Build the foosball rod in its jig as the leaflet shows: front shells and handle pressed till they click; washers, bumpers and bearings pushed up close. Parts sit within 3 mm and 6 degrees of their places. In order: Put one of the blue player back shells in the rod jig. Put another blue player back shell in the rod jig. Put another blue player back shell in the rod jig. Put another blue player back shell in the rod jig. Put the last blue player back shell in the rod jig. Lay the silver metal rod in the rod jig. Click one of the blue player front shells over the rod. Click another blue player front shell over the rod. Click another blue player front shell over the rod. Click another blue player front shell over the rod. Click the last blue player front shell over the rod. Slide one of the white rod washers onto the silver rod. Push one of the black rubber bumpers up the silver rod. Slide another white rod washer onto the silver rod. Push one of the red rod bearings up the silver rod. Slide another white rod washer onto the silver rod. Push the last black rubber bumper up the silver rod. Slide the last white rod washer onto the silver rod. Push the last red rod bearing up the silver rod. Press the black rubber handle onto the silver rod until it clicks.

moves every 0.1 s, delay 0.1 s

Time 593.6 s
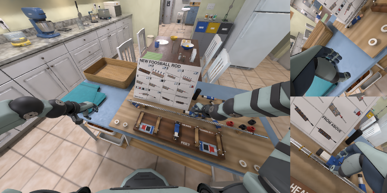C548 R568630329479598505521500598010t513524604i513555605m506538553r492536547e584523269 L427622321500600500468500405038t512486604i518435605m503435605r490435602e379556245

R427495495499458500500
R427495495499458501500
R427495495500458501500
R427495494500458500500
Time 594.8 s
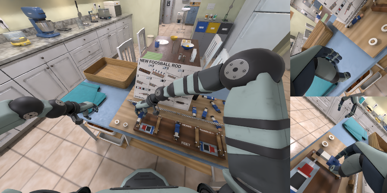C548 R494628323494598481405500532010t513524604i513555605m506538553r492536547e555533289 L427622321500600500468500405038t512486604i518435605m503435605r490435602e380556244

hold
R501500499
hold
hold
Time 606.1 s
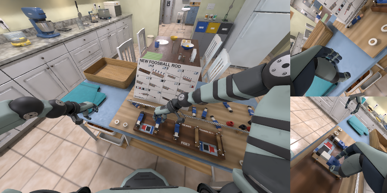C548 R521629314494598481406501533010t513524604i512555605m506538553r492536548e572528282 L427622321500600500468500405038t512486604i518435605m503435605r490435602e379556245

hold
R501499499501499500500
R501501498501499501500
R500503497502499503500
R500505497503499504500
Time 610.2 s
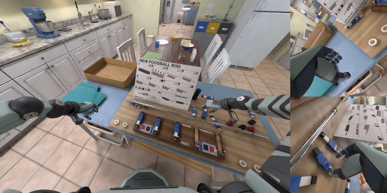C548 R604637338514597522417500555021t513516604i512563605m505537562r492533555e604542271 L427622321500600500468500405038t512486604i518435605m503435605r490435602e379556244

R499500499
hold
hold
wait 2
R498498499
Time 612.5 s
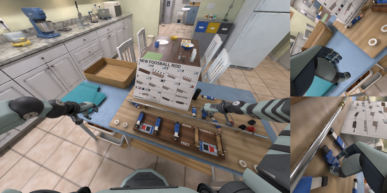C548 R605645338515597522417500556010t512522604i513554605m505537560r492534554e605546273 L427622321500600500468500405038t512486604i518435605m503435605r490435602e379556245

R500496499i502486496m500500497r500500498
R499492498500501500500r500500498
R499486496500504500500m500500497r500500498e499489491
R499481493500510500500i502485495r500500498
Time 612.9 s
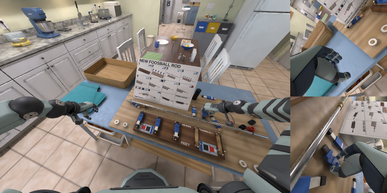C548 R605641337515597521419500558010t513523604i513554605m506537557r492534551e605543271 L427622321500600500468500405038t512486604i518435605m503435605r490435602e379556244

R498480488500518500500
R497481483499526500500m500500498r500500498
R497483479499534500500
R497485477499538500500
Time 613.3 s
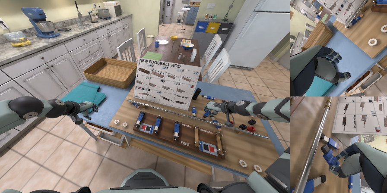C548 R604635332520597515439500579010t513523604i513554605m506537555r492534549e602535266 L427621321500600500468500405038t512486604i518435605m503435605r490435602e379556245

R497487476500540500500m500501498r500501499
R497489476500540500500
R498490476500540500500
R498490476500540501500
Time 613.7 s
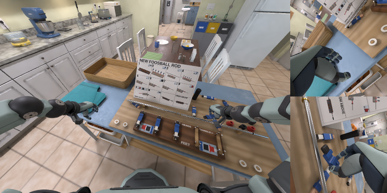C548 R603629321524597500501500600010t513523604i513554605m506538553r492534548e588521262 L427621321500600500468500405038t512486604i518435605m503435605r490435602e379556245

R498491476500540501500r500501499
R498492476500541501500
R499493476500541500500
R499495476501541500500
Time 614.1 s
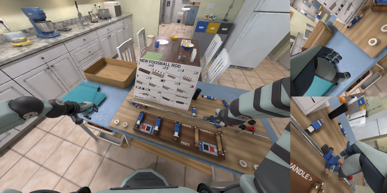C548 R602626310519597487556500583010t513523604i513554605m506538553r492535547e567516268 L427622321500600500468500405038t512486604i518435605m503435605r490435602e379556245

R499496475501541500500
R500496475501540500500
R500497475501540500500
R500499475501541500500
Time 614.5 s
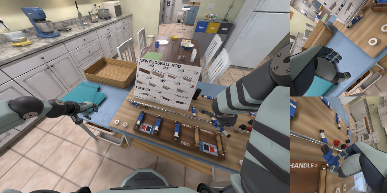C548 R602624301510598480590500544010t513523604i513554605m506538553r492535547e556517271 L427622321500600500468500405038t512486604i518435605m503435605r490435602e379556245

R500501475501540500500
R500502476501538500500
R500504479501533500500e512505507
R500507484501525500500
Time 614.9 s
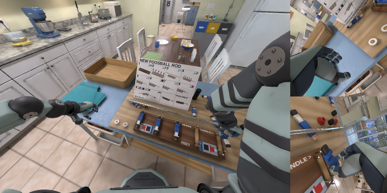C548 R600625290497598480599500484010t513523604i513554605m506538553r492535547e556519274 L427622321500600500468500405038t512486604i518435605m503435605r490435602e379556245

R501508489500516500500
R501507494500508500500
R500504497500503500500
hold
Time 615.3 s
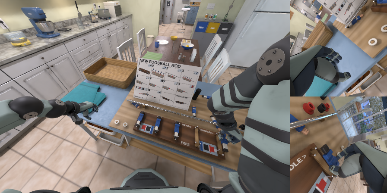C548 R600628287494598481595499468010t513523604i513554605m506538553r492535547e558521276 L427622321500600500468500405038t512486604i518435605m503435605r490435602e379556245

hold
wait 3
R502500499
hold
hold
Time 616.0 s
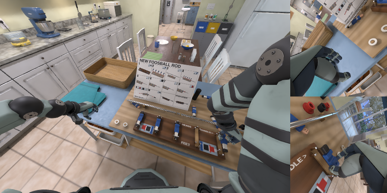C548 R600628287494598481595500468010t513523604i513554605m506538553r492535547e559521277 L427622321500600500468500405038t512486604i518435605m503435605r490435602e379556245

hold
R500504498501501499500
R499508497501501498500
R499509498
R500508499500500499500
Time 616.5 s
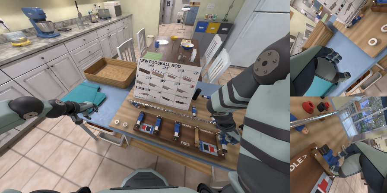C548 R600630287496598482594498467010t513523604i513554605m506538553r492535547e558523279 L427622321500600500468500405038t512486604i518435605m503435605r490435602e379556245

R501508499
R501508497498500501500
R500509498496500502500
R501510499495500502500
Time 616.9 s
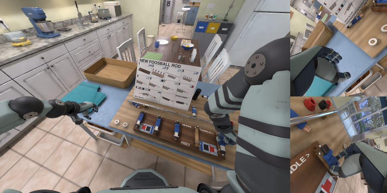C548 R600634286495598480595498467010t513523604i513554605m506538553r492535547e559526282 L427622321500600500468500405038t512486604i518435605m503435605r490435602e379556245

R501507500
R501503499
hold
hold
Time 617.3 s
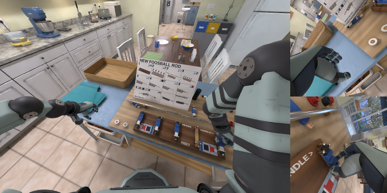C548 R600636286494597476594498467010t513523604i513554605m506538553r492535547e560527284 L427622321500600500468500405038t512486604i518435605m503435605r490435602e379556245

R501501499500500500500t501511497i502489497r500501500
Rt500504499i500496499r500501500
Rt500499500i500501500r500499500
Rr500499500
Rt500499500i500501500
R500499500i500501500
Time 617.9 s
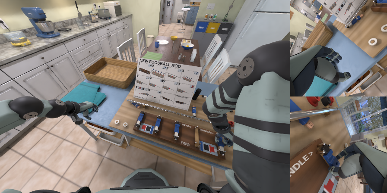C548 R600636286494597476594497467013t513521604i513556605m506538553r492535547e559527284 L427622321500600500468500405038t512486604i518435605m503435605r490435602e379556245

R501495500t500497500i500503500
R502491501t500495500i500507500m500499503r500500502
R507487507501499500500i500506500m500500505r500499504
R514485517502497500500i500504500m500500506r500498505
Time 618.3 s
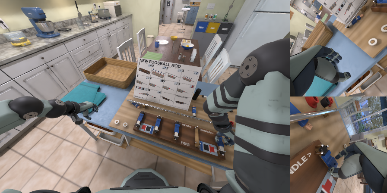C548 R601633288494597477595498468019t512517604i512561605m506537555r492535549e559525282 L427622321500600500468500405038t512486604i518435605m503435605r490435602e379556245

R525485530503495499500m500500505r500499505
R534488541504494499500m500500504r500500504
R540492548505493500500m500499503r500500503
R543496552506492500500r500500502
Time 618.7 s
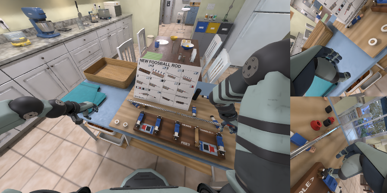C548 R614628304497598481597499476021t512516604i512563605m506537561r492534554e562528284 L427622321500600500468500405038t512486604i518435605m503435605r490435602e379556245

R545499554507492499500m500500502
R544502554507492499500
R544504554507492500500
R544507553506492500500
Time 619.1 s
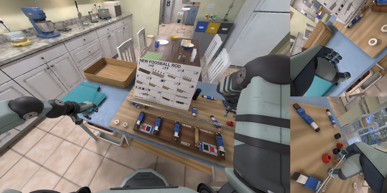C548 R630627325499599489599499486021t512516604i512563605m506537562r492534555e568535289 L427622321500600500468500405038t512486604i518435605m503435605r490435602e379556244

R544510552506492500500
R541513550507492500500
R535516542506494500500
R526517531505496500500
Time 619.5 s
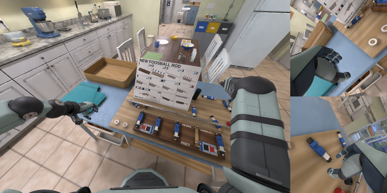C548 R648632347500600497600500498021t512516604i512563605m506537563r492534555e579554296 L427622321500600500468500405038t512486604i518435605m503435605r490435602e379556244

R515515517503497500500
R507511507
hold
hold
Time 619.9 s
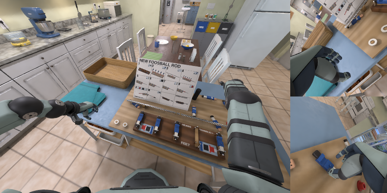C548 R654637354500600499600500501021t512516604i512563605m506537563r492534555e586570297 L427622321500600500468500405038t512486604i518435605m503435605r490435602e379556244

R499500499501500500500
hold
hold
R499502498
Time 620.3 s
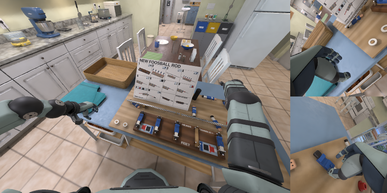C548 R654638355500600500600500501021t512516604i512563605m506537563r492534555e586570297 L427622321500600500468500405038t512486604i518435605m503435605r490435602e379556244

R499505498
R498510498
R499513498t500501500i500498500
R499511498t500505500i500495500
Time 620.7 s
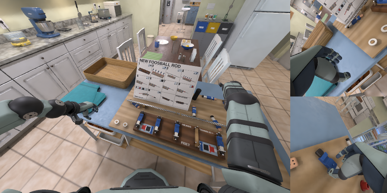C548 R653642354500600500600500501021t512516604i512562605m506537563r492534555e586573297 L427622321500600500468500405038t512486604i518435605m503435605r490435602e379556244

R499506498t500508500i500492500
R499503499t500510500i500495500
R500501499t500505501i500495500
Rt500498501i500499500
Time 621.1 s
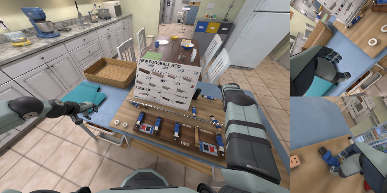C548 R653644355500600500600500501011t512523604i512557605m506537563r492534555e586574297 L427622321500600500468500405038t512486604i518435605m503435605r490435602e379556244

Rt501503499i501492498m500500499r500500499
Rt501510497i502487496m500500497r500500498
Rt502515495i503485495
Ri502487496m500500497r500500497
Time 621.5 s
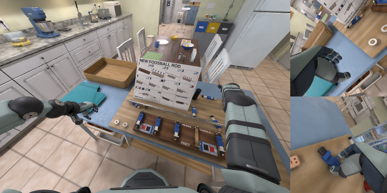C548 R653644354499600500600501501010t513522604i513554605m506537560r492534554e586574297 L427622321500600500468500405038t512486604i518435605m503435605r490435602e379556244

Rt501516496i502486496m500500497
R498499498t501515496r500500498
Rm500500497r500500498
Ri502485495r500500498
